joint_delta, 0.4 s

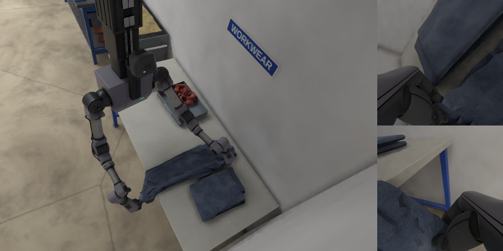R joints 10 10 68 50 -52 -2, 504 -226 722, -9 64 -77, 99 -6 -16, 0, tips 14 39 125, 21 51 126, 5 52 126, -11 47 122, -28 49 109. L joints 41 12 41 0 -53 -20, 652 444 844, -13 34 -93, -98 12 18, 0, tips 14 -38 125, 21 -50 126, 5 -51 126, -11 -47 122, -28 -49 110. Torso joints 514. Base. Camera 932 -478 2415, -36 46 -81, 63 76 16

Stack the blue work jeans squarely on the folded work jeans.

R521499425577540424501t506539480i498477489m500488494r500500500l500500500 L505499488499508500500t507461480i498522489m500513493r500500500l500500500 B500500500
